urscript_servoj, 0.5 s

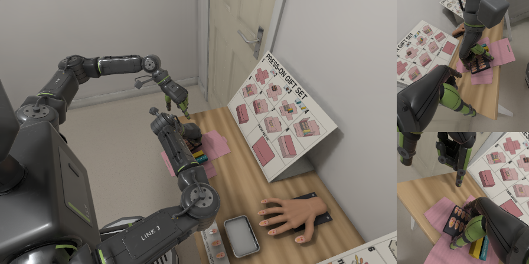R joints 78 -6 -92 83 42 -81 82, 465 168 815, 0 0 -100, 98 21 0, 65, tips 15 -8 124, 15 101 125, 6 43 74, -10 40 66, -21 39 60. L joints 67 71 -66 98 110 -59 -43, 475 293 872, 5 -8 -100, -48 87 -10, 63, tips 15 6 125, 15 -100 126, 6 -44 74, -10 -40 66, -22 -39 59. Torso joints 330. Base. Camera 265 -346 1548, 27 58 -77, 90 -44 -2
servoj([1.3653, -0.1128, -1.5975, 1.4543, 0.7334, -1.4222, 1.4235]) # right
rq_move(83) # right
set_thumb([0.015, -0.008, 0.124]) # right
set_index([0.015, 0.101, 0.125]) # right
set_middle([0.006, 0.043, 0.074]) # right
set_ring([-0.010, 0.040, 0.066]) # right
set_little([-0.021, 0.039, 0.060]) # right
servoj([1.1641, 1.2375, -1.1585, 1.7109, 1.9216, -1.0270, -0.7523]) # left
rq_move(88) # left
set_thumb([0.015, 0.006, 0.125]) # left
set_index([0.015, -0.100, 0.126]) # left
set_middle([0.006, -0.044, 0.074]) # left
set_ring([-0.010, -0.040, 0.066]) # left
set_little([-0.022, -0.039, 0.059]) # left
set_torso([0.330])
set_base([0.000, 0.000, 0.0000])

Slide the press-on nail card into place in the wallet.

rq_move(120) # right
set_thumb([0.015, 0.002, 0.125]) # right
set_index([0.015, 0.090, 0.125]) # right
set_middle([0.006, 0.044, 0.074]) # right
set_ring([-0.010, 0.040, 0.065]) # right
rq_move(89) # left
set_thumb([0.016, 0.006, 0.125]) # left
set_index([0.015, -0.099, 0.126]) # left
set_ring([-0.010, -0.040, 0.065]) # left
set_little([-0.021, -0.039, 0.060]) # left
